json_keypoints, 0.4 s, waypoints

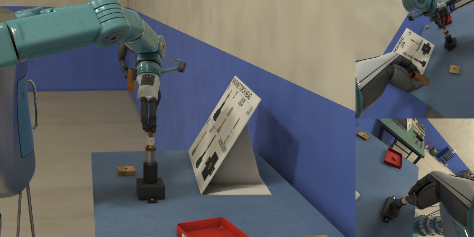R 452 -1 190, 2 -1 -100, -27 -96 0, 2, tips 15 37 123, 24 54 125, 5 53 124. L 425 336 279, 1 0 -100, -79 61 0, 18, tips 17 -30 124, 23 -64 125, 7 -62 124. Base. Camera 303 -1497 545, 14 97 -22, 99 -14 2
{"right": {"points": [449.2, -0.6, 309.9, 454.5, 9.2, 189.9, 448.5, -11.7, 189.9], "thumb": [14.9, 36.5, 123.3], "index": [23.5, 53.8, 125.2], "middle": [5.5, 52.9, 124.1]}, "left": {"points": [424.2, 335.1, 398.8, 409.6, 347.3, 278.8, 440.1, 323.8, 278.9], "thumb": [16.9, -29.6, 124.1], "index": [23.4, -63.9, 125.1], "middle": [6.6, -62.2, 123.8]}, "base": [0.0, 0.0, 0.000]}

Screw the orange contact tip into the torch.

{"right": {"points": [451.6, -1.5, 309.6, 454.4, 10.9, 189.6, 449.3, -14.2, 189.6], "thumb": [14.7, 34.1, 123.7], "index": [23.9, 56.6, 125.3], "middle": [5.4, 55.5, 124.2]}, "left": {"points": [424.5, 334.8, 399.1, 416.0, 342.4, 279.1, 434.3, 328.3, 279.2], "thumb": [17.9, -54.6, 115.1], "index": [21.1, -50.3, 120.8], "middle": [5.6, -50.4, 118.6]}}
